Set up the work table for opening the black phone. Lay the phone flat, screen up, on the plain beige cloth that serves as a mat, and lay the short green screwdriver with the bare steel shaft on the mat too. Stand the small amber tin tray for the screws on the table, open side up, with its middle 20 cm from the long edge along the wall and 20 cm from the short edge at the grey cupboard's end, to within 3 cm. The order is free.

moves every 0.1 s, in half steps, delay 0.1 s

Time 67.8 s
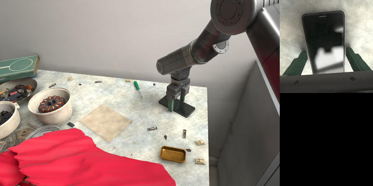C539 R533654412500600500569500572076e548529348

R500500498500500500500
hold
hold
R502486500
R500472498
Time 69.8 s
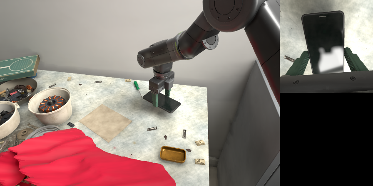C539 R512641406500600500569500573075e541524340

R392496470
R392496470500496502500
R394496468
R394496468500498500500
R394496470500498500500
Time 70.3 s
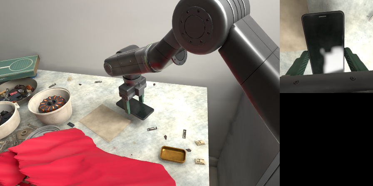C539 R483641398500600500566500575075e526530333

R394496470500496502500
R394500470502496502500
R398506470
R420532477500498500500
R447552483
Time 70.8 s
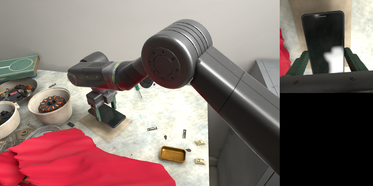C539 R454642390500600500565499576075e512543327

R477554492
R494536497
R502518500
R502508500500500502515
R502498500
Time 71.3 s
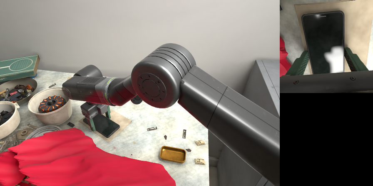C539 R449654389500600500564500577075e506555328

R504496498500500500500
hold
R502498498
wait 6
R504498500
hold
hold
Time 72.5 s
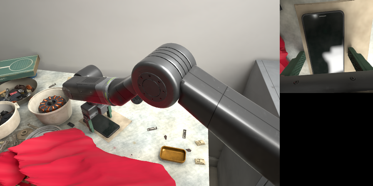C539 R449653389500600500564500577090e507554328

hold
R504478500
R508458505
R521448528504506502500
R539454554505512507460
R553470573509520511460
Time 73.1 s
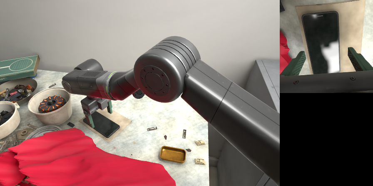C539 R452645393499600502566500575090e511548329

R559486582515526513460
R559494584517530516460
R560494586519530516477
R560496586519530512500
R561496584519530512500
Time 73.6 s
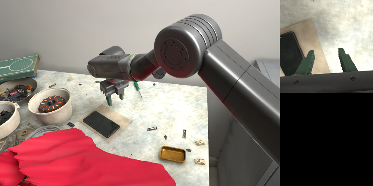C539 R467643415488598517583500556047e521543338

R561496584521532510500
R560494586521532510500
R559496584521530508500
R557496580520526506500
R546498565514518503500
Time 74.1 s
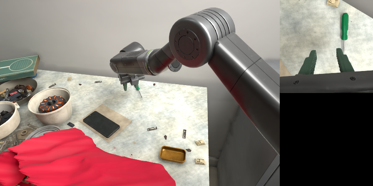C539 R483642438488592538595500530042e529544345

R534498547508510503500
R518496524
R507496507502500500500
hold
hold
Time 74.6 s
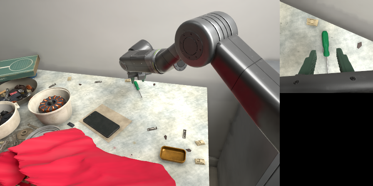C539 R489642447489590543597500524042e531546348

hold
R500498498
R498498498
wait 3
R499514506
R497528514500498500500
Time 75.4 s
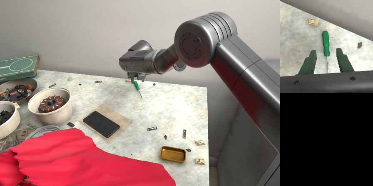C539 R488642447489590543597500524042e530548348

R494542520
R494542522500498500500
R497536516
R499524512502500500460
R499510506502500500460
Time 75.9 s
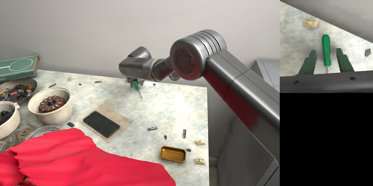C539 R487652452489590542597500526042e529558352

R500502502500500500460
hold
R502498500500500500471
hold
hold
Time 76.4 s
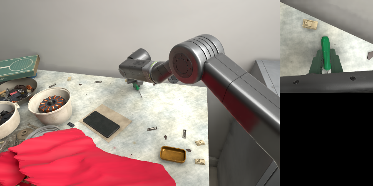C539 R487653453489590543597500526014e529561352

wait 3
R500486498
R500472498
R498454496
R497448492
R493452487
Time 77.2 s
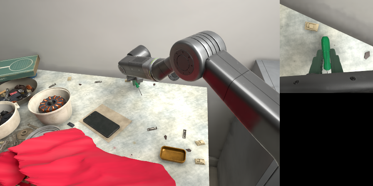C539 R486647453489590543597500526014e529555351

R491466485
R495480489
hold
hold
hold
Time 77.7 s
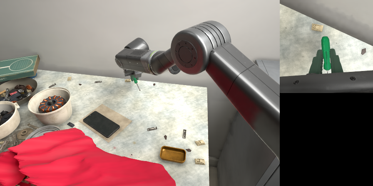C539 R485641450489590543597500526014e529551349

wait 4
R490498481500496502500
R474498459500490502500
R458496438502480500500
R449498425500472500500
R443498418500466500500
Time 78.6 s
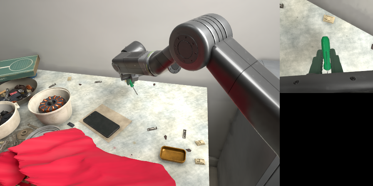C539 R477641439483590541592500539014e526544343

R441498416500464500500
R442498414500464500500
R441500416498464500500
R441502416498464500500
R445510421500464500500
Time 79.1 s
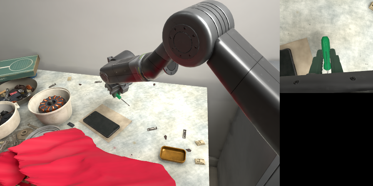C539 R461641416471590533574500567014e521537333

R458530438500472500500
R474550459500484502500
R488550481
R497534492500498500500
R502516498
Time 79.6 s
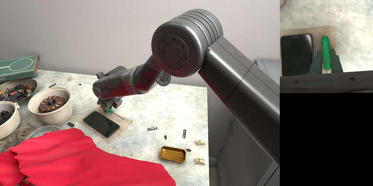C539 R453652407466590529564500577014e516541331

R502506498500500500515
hold
R502496500
hold
hold
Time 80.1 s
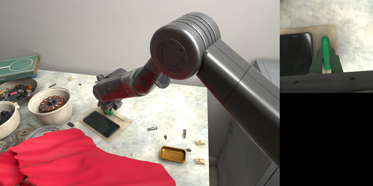C539 R454653407466590529564500577023e516541331

R502498498
hold
hold
hold
R502478498
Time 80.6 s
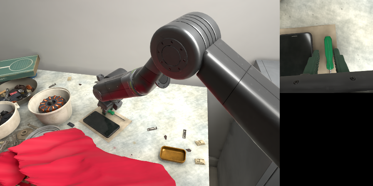C539 R454653406466590529564500577029e516541331

R509460495
R528452475498498498500
R551458452495494493540
R568472434489488487540
R581488425486484483540
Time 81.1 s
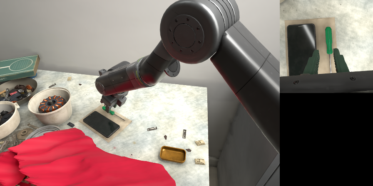C539 R461643400468591525562500579029e520531328

R586496422486482479540
R586496422486482477523
R584498419484482476500
R584498419484482476500
R586496420486482477500
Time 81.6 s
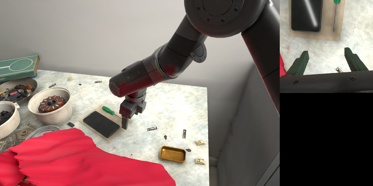C539 R483642379484598509548500588076e528518322

R586496422488480475500
R584496421490480475500
R584496421490482475500
R581496423490484475500
R577496429492486477500
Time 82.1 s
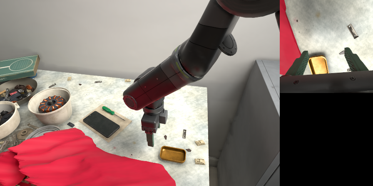C539 R505641358505600499532500595076e533509314

R562498441495490486500
R544498458
R524498478498498498500
hold
hold
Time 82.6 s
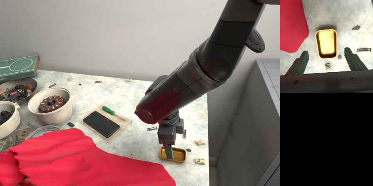C539 R517641347514599496526500597076e535504309

hold
R504516498
R508532497
R510544497500502500500
R510548497
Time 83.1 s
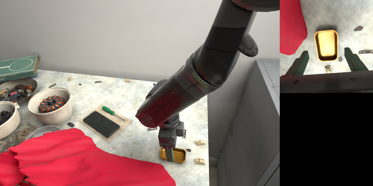C539 R518646346514599496526500597076e533506310

R508540499
R506526499502500500467
R504512498
R500504500
hold
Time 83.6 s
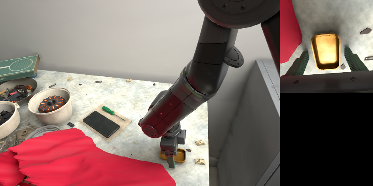C539 R519654346515599496527500596076e529512314

R500498500
hold
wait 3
R502486498500500500490
R502470498
R502456502
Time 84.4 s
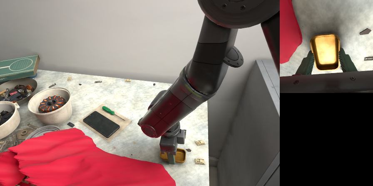C539 R519653346515599496527500596049e529511314

R501450508
R501454514
R501466514
R501482508
hold
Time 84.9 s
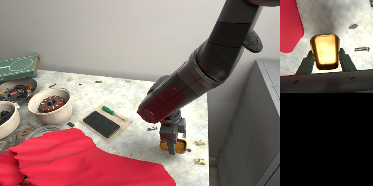C539 R519642349515599496527500596049e536505311

hold
hold
R500500524
R499500552
R499498580
R497498598
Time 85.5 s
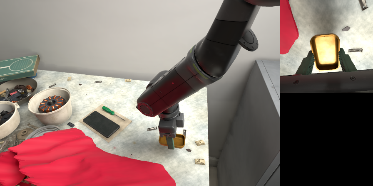C539 R518641355515599496527500596049e536506314

R496498608
R498498610
R498498610
R496498610
R496502610
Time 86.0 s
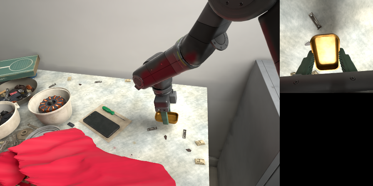C539 R517641383515599496527500596049e537516329

R496510604
R498534582
R499554554
R500552526
R499538508
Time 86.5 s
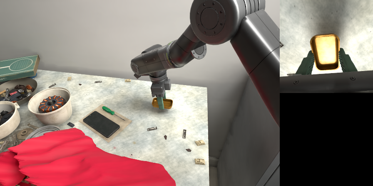C539 R516649408515599496527500596049e535534344

R500520500
R500508498500500500521
hold
hold
hold
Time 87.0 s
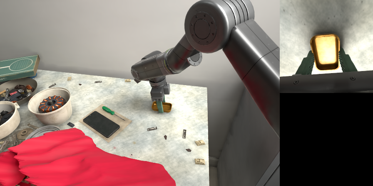C539 R516654409515599496527500596049e535536345

hold
hold
hold
R502480498
R502462498
R502440496
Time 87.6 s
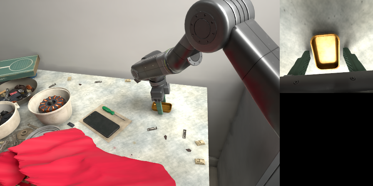C539 R516652409515599496527500596070e535536345

R505426490500500500530
R510414479
R519414466
R524422456
R527434452
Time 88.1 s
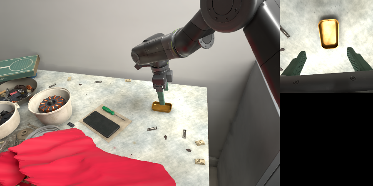C539 R518633405515599496527500596098e540521337

R522450458
R515464469
R508482483
R505494492
hold
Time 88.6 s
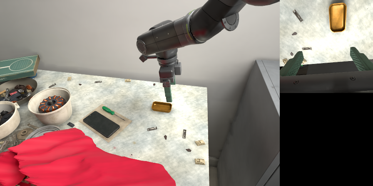C539 R523621396515599496527500596100e545510328

hold
hold
hold
hold
hold
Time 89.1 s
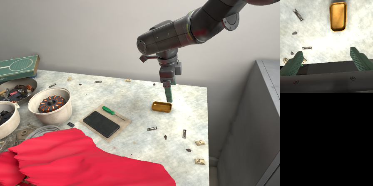C539 R523621395515599496527500596100e545510328

hold
hold
hold
hold
hold
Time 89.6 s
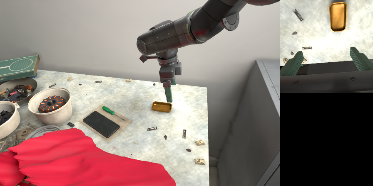C539 R523621395515599496527500596100e545510328

done
